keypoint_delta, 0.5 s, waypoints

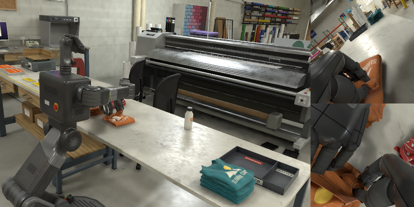R -228 728 1988, 25 94 -22, -66 34 67, 1, tips 15 40 124, 22 55 126, 4 57 125, -13 56 122, -29 57 110. L -312 730 1901, 36 88 -31, -71 48 52, 2, tips 13 -39 123, 23 -56 126, 4 -57 126, -13 -56 122, -28 -56 110. Base. Camera 778, 2 31 95, 100 -6 0

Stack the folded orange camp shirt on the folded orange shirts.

R500500500521490479479511521t500483501i498515499m500514500r500514499l501514499 L500500500479514516521486484t502516502i498486500m500487499r501486499l500484499 B500500500
